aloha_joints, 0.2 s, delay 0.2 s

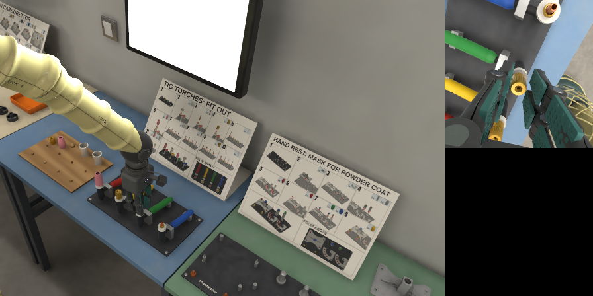R joints 162 13 -19 123 -9 -36 70, 564 -429 121, 0 1 -100, -100 -10 0, 24. Torso joints 553. Base. Camera 21 -1010 1026, 66 39 -64, 57 -81 10
[2.823, 0.221, -0.326, 2.142, -0.155, -0.629, 1.218, 0.21, 0.553, 0.000, 0.000, 0.000]

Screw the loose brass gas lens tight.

[2.853, 0.319, -0.268, 2.141, -0.346, -0.660, 0.895, 0.21, 0.553, 0.000, 0.000, 0.000]
